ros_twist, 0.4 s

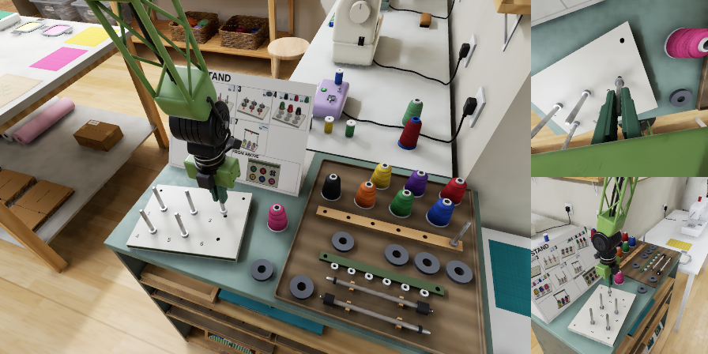R 794 172 86, 0 0 -100, 21 -98 0, 8. Camera 462 -209 683, 55 40 -73, 54 -84 -6

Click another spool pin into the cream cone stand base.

twist: {linear: {x: 0.000, y: 0.000, z: -0.025}, angular: {x: 0.00, y: 0.00, z: 0.00}}
gripper: {position: 0.000}
